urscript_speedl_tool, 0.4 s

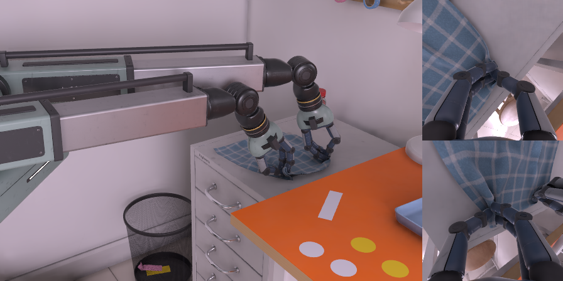R 174 588 1057, 45 85 27, 70 -52 48, 0, tips 0 -7 145, 12 5 148, -12 7 145. L 298 588 1141, 35 93 8, 91 -31 -28, 0, tips 0 4 145, 12 -2 146, -12 -4 147. Camera 1271, 0 44 90, 100 0 0

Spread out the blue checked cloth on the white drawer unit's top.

speedl(in_tool([-0.001, -0.002, 0.002, -0.01, 0.00, -0.01]), a=5) # right
rq_move(255) # right
set_thumb([0.000, 0.000, 0.000]) # right
set_index([0.000, 0.000, 0.000]) # right
set_middle([0.000, 0.000, 0.000]) # right
speedl(in_tool([-0.003, 0.001, 0.005, -0.01, 0.00, 0.00]), a=5) # left
rq_move(255) # left
set_thumb([0.000, 0.000, 0.000]) # left
set_index([0.000, 0.000, 0.000]) # left
set_middle([0.000, 0.000, 0.000]) # left
